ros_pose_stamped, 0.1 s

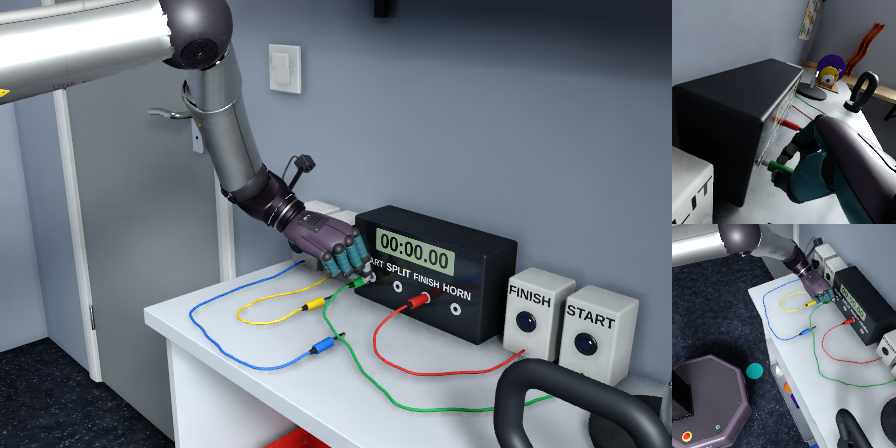R 681 -35 53, 44 -18 -88, 15 -95 27, 0, tips 15 36 124, 16 57 125, 7 45 63, -10 43 56, -22 42 51. Camera 72 -801 469, 56 76 -32, 81 -59 0
pose: {position: {x: 0.6813, y: -0.0346, z: 0.0530}, orientation: {x: 0.964, y: 0.105, z: 0.215, w: 0.118}}
gripper: {position: 0.0001}
thumb: {thumb_x: 0.0148, thumb_y: 0.0359, thumb_z: 0.1238}
index: {index_x: 0.0159, index_y: 0.0569, index_z: 0.1251}
middle: {middle_x: 0.0067, middle_y: 0.0450, middle_z: 0.0627}
ring: {ring_x: -0.0100, ring_y: 0.0430, ring_z: 0.0564}
little: {little_x: -0.0219, little_y: 0.0419, little_z: 0.0514}

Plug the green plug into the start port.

pose: {position: {x: 0.6876, y: -0.0334, z: 0.0524}, orientation: {x: 0.963, y: 0.105, z: 0.218, w: 0.118}}
gripper: {position: 0.0000}
thumb: {thumb_x: 0.0214, thumb_y: 0.0651, thumb_z: 0.1101}
index: {index_x: 0.0215, index_y: 0.0289, index_z: 0.1111}
middle: {middle_x: 0.0066, middle_y: 0.0448, middle_z: 0.0630}
ring: {ring_x: -0.0102, ring_y: 0.0422, ring_z: 0.0561}
little: {little_x: -0.0216, little_y: 0.0419, little_z: 0.0516}
